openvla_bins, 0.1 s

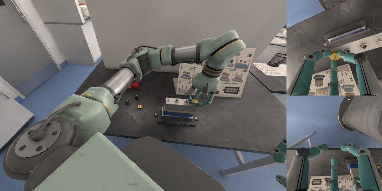R 344 180 241, 0 70 72, -80 -43 42, 41, tips 0 -29 146, 24 14 146, -24 14 146. L 242 24 481, 0 69 72, -100 4 -4, 19, tips 0 18 146, 16 -7 146, -14 -9 146. Base. Head 37 46. Camera 1331, 0 -69 -72

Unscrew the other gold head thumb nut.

128 128 128 128 128 128 73 128 128 128 128 128 128 128 128 128 128 128 128 128 129 129 7 128 130 129 130 127 129 126 126 129 128 128 128 128 128
